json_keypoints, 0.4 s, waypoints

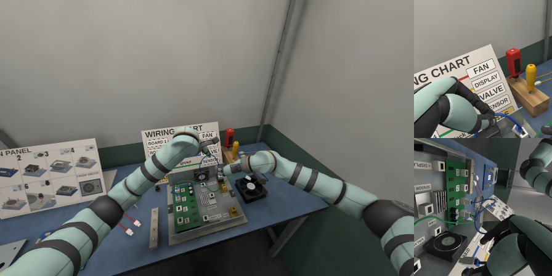R 550 -52 180, 67 33 -66, -41 91 3, 28, tips 13 11 105, 13 68 105, 5 36 62. L 563 12 258, 14 -45 -88, -96 -28 0, 0, tips 14 -34 105, 17 -42 105, 5 -38 53. Base. Camera 124 2 643, 82 3 -57, 3 -100 0
{"right": {"points": [468.7, -91.1, 259.1, 559.5, -73.6, 178.9, 539.8, -29.8, 180.5], "thumb": [13.0, 11.3, 104.5], "index": [12.6, 67.8, 105.4], "middle": [5.4, 36.2, 62.3]}, "left": {"points": [546.9, 66.6, 363.2, 553.7, 9.3, 257.6, 572.9, 15.0, 257.6], "thumb": [13.9, -33.6, 104.7], "index": [17.1, -41.7, 105.3], "middle": [5.1, -37.6, 52.9]}, "base": [0.0, 0.0, 0.000]}

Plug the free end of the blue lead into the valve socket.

{"right": {"points": [478.2, -94.2, 248.5, 574.0, -61.6, 180.1, 547.2, -24.6, 175.5], "thumb": [13.1, 14.3, 104.6], "index": [12.6, 64.6, 105.4], "middle": [5.4, 36.4, 62.3]}, "left": {"points": [546.8, 66.6, 363.3, 553.6, 9.2, 257.7, 572.8, 14.9, 257.7], "thumb": [13.8, -46.2, 100.1], "index": [16.0, -28.9, 100.0], "middle": [5.1, -37.6, 52.8]}, "base": [0.1, -0.1, 0.000]}
